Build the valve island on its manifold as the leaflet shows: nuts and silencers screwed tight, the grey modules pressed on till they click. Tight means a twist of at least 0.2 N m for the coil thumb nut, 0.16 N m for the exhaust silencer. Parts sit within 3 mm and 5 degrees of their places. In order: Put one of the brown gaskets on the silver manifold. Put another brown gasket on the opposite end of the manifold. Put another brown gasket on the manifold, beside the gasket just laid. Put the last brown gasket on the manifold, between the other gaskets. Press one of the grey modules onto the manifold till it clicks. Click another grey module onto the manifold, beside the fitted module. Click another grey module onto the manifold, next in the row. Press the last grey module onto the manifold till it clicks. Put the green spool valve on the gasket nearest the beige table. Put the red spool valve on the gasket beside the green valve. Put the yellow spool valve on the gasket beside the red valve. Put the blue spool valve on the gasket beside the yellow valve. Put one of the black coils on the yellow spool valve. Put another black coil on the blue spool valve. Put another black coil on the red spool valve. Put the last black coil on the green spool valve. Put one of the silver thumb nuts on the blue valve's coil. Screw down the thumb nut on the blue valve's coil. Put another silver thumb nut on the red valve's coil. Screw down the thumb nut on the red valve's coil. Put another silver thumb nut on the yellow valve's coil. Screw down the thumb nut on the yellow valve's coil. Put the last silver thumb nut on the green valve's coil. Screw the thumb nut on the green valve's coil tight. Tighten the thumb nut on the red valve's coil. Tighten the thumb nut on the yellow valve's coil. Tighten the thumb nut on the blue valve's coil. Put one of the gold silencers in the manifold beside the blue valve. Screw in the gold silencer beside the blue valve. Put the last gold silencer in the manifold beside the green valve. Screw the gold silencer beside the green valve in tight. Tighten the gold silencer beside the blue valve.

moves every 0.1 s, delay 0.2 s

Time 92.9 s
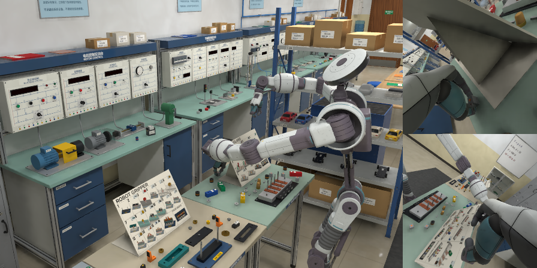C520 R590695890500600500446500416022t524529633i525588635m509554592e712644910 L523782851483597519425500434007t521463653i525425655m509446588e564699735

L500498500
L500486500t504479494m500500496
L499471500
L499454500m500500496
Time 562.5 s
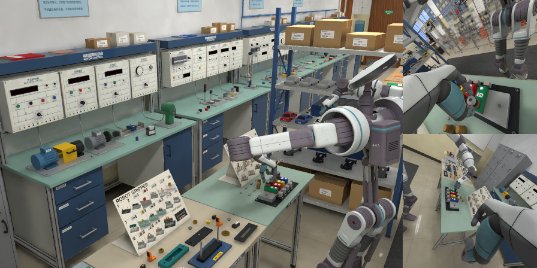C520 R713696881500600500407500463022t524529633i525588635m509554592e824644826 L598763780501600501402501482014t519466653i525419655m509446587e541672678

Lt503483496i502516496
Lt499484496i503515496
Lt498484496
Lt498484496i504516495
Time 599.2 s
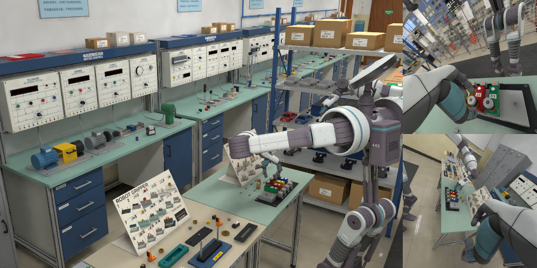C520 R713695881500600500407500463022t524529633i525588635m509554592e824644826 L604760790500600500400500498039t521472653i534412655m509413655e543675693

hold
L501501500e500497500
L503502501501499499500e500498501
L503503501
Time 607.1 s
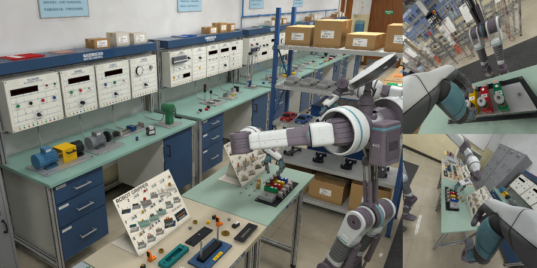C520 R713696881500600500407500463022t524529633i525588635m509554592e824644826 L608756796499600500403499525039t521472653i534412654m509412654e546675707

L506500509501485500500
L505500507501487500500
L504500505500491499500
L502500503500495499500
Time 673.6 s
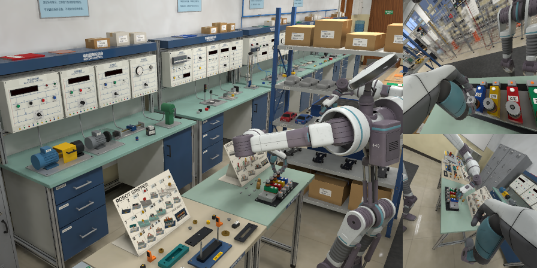C520 R713695881500600500407500463022t524529633i525588635m509554592e824644826 L619762812500600500400500500015t522461653i534424655m508428653e551682716

L501500500500514501500t500479493i498513496m500506498
L501500500500514501500t500477492i498515495
L500500499500514500500t499477492
L500500499499514500500t498477492i497515495
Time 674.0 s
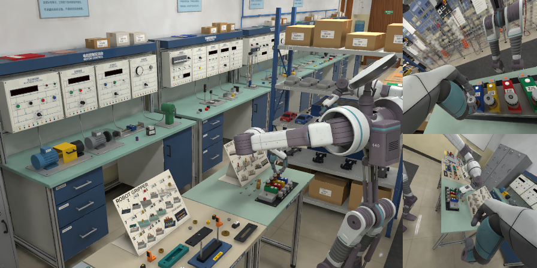C520 R713696881500600500407500463022t524529633i525588635m509554592e824644826 L619762812499600500402499519014t524461653i534424655m508429653e553682721

L501500499499514500500t496477492
L501500499500514500500
L501500500500511500500e505496512
L500500500500508501500
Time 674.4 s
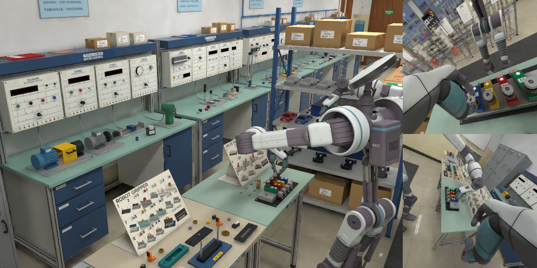C520 R713696881500600500407500463022t524529633i525588635m509554592e824644826 L619762812500600500407500538014t526461653i534424655m508429653e555683726

L500500500500506501500
L501500500500505500500t494477492
L501500500500505500500
L500500499500506500500
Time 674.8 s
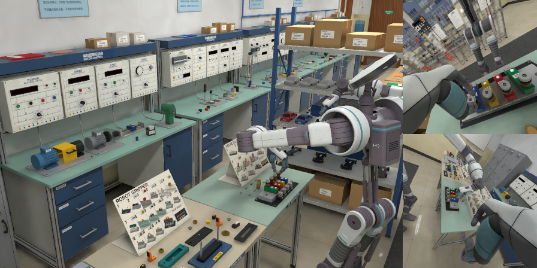C520 R713696881500600500407500463022t524529633i525588635m509554592e824644826 L619762812500600500412500548014t524461653i534424655m508429653e557682730

L500500499500509501500
L501500499499511501500
L500500499499510500500
L500500499500507500500m501503499
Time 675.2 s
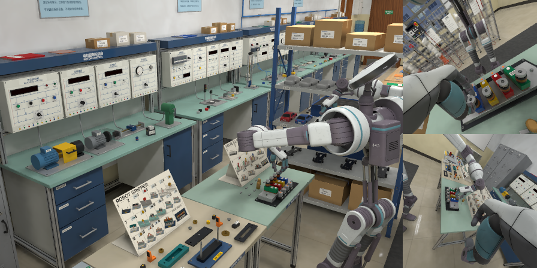C520 R713696881500600500407500463022t524529633i525588635m509554592e824644826 L620762812499600500418499558013t521460652i534424655m508430653e559681733

L500500499500505500500
L500500499500505500500i497517494
L499500498500505500500t502477493i497519494m500503499
L499500498500505501500
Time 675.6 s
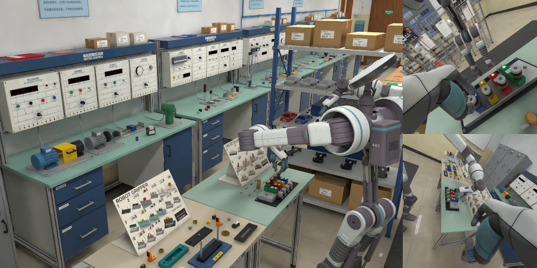C520 R713696881500600500407500463022t524529633i525588635m509554592e824644826 L620762813500600500423500564011t516458652i534423655m509431652e560682735

Lt506479493
hold
L498500498500501500500t507478493i496519493
hold
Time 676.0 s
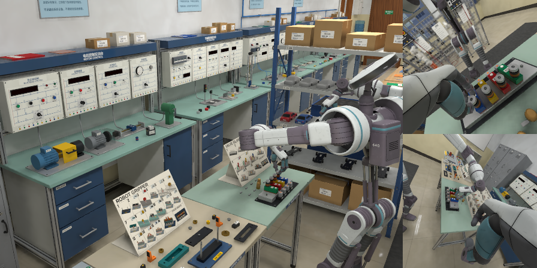C520 R714696882500600500407500463022t524529633i525588635m509554592e824644826 L620762813499600500426500567010t516458652i535424656m509432652e560681736

hold
L498500498500506500500
L498500498500511500500t508478493i497520493m500501500e504495509
L499500498500514501500
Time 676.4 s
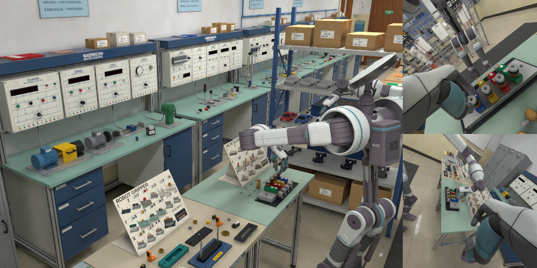C520 R713696881500600500407500463022t524529633i525588635m509554592e824644826 L620762813500600500428500570011t517459652i534423656m509432652e561681737

L498500498500514501500
L498501498500514500500
L498501498500514500500
L497501498500509501500t505477492i496521492m500498501
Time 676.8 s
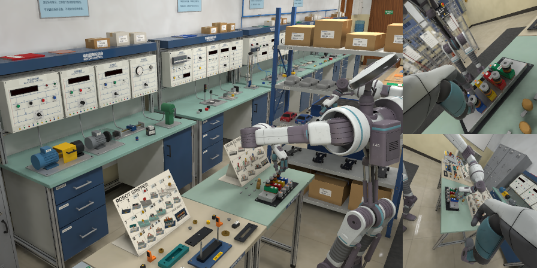C520 R714696882500600500407500463022t524529633i525588635m509554592e824644826 L620762813500600500441500581011t520459653i534423656m508433652e563680740

L497501498500504501500
hold
hold
hold
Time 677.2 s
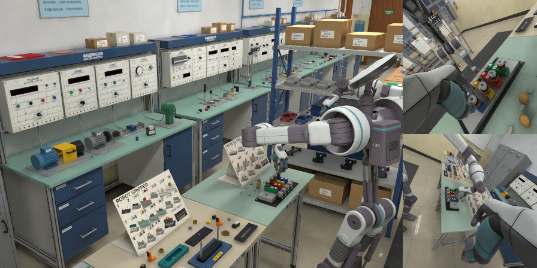C520 R714696881500600500407500463022t524529633i525588635m509554592e824644826 L620761813500600500449500586012t521460653i533422656m508432653e564680743

hold
hold
L500500500500500500500
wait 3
L500500500500500500500
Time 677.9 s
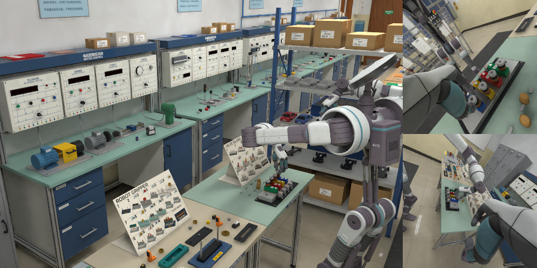C520 R713696881500600500407500463022t524529633i525588635m509554592e824644826 L621761813500600500449500586013t521460653i533422656m508431653e564680743

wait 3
Lt503484495i498516495
Lt501495499i499505499
Lt500501500i500499500
Lm500499500
Lm500498500
Lt500501500i500499500m500498500
Lt500503500i500497500m500496500
Lt500507500i500494499m500490501
Lt500510500i500493499m500486501
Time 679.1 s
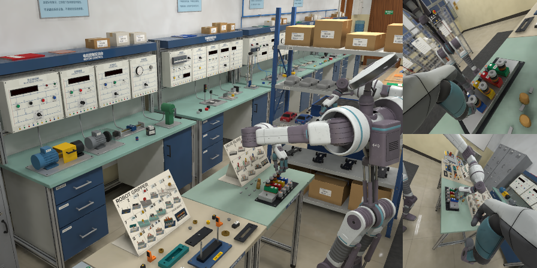C520 R713696881500600500407500463022t524529633i525588635m509554592e824644826 L621761813500600500449500586019t521463653i533419656m508428653e564680743

Lt501507500i500496499
Lt501502500m501494500
hold
L500499500500499500500t500500501m500498500
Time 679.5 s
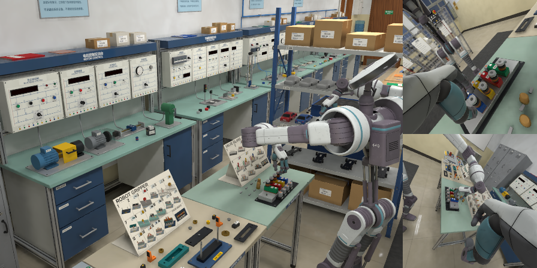C520 R713696881500600500407500463022t524529633i525588635m509554592e824644826 L621761813500600500449500586037t521471653i533413655m508415654e564680743

L498496499500495501500t500501500i500499500m500498500
L497494498500490501500
L497496498500485500500
L498499498500482499500
L499500499500481499500
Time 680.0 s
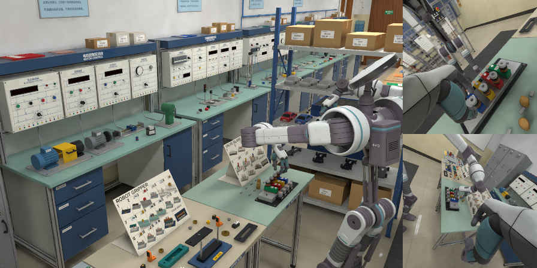C520 R713696881500600500407500463022t524529633i525588635m509554592e824644826 L620760812499600500441499581039t521472653i533412655m509412654e562680740

L499500500500481500500e491500485
L499500500500481500500
L499500500500481500500
L499500499501481499500
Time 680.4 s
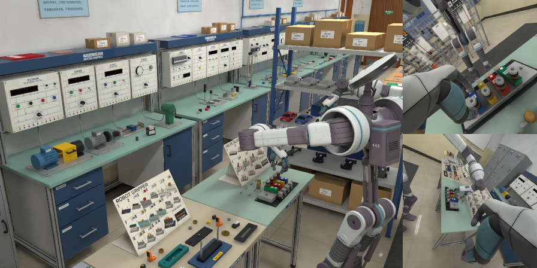C520 R713696881500600500407500463022t524529633i525588635m509554592e824644826 L619760812499600499424500564039t521472653i533412655m509412654e559681735

L499500499501481499500
L499500499501481500500e491499482
L499500500500481500500
L499500500500481499500
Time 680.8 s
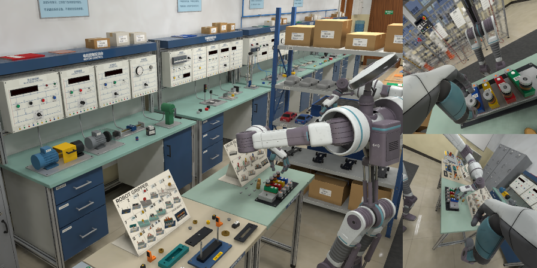C520 R713696881500600500407500463022t524529633i525588635m509554592e824644826 L619760812499600500409500541039t521472653i533412655m509412654e556682727

L499500499501482499500
L499500500501483500500
L499500499501485500500
L500500499500488499500e494497488
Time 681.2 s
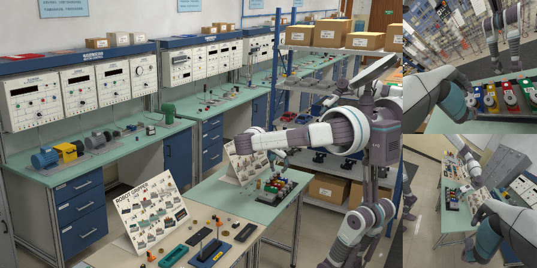C520 R713696881500600500407500463022t524529633i525588635m509554592e824644826 L619760812499600499401500515039t521472653i533412655m509412654e553682720

L500500500500491499500
L499500501500495500500
L500500500
hold
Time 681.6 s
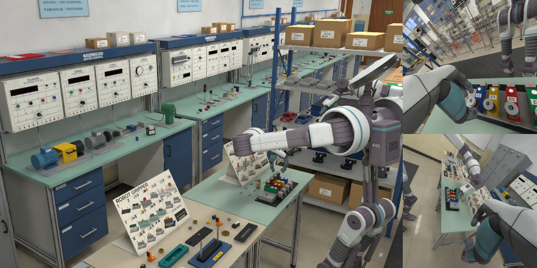C520 R713696881500600500407500463022t524529633i525588635m509554592e824644826 L619760812500600499400500497039t521472653i533412655m509412654e550681715

hold
L501502500501500500500
L502504501
L502504501
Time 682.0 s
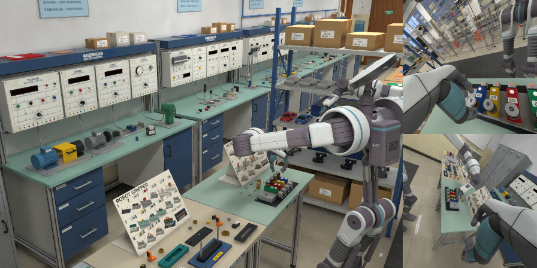C520 R713696881500600500407500463022t524529633i525588635m509554592e824644826 L619760812500600499400500495039t521472653i533412655m509412654e550681715

L501503501
L500503501
hold
L500501500
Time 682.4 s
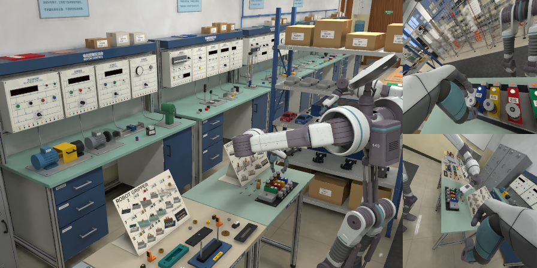C520 R713696881500600500407500463022t524529633i525588635m509554592e824644826 L619761812500600500400500495039t521472653i533412655m509412654e550682715

Lt500498500i500503500m500502500
Lt500495500i500506500m500505500
Li500506500
Lt500496500i500506500m500505500
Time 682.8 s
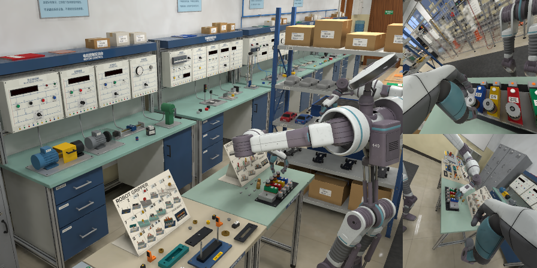C520 R713696881500600500407500463022t524529633i525588635m509554592e824644826 L619762812500600500400500495037t521471653i533414655m509413654e551682715

Lt500496500i500506500m500505500
Li500506500m500505500
Lt500496500i500506500m500505500
Lt500496500i500502499m500505500
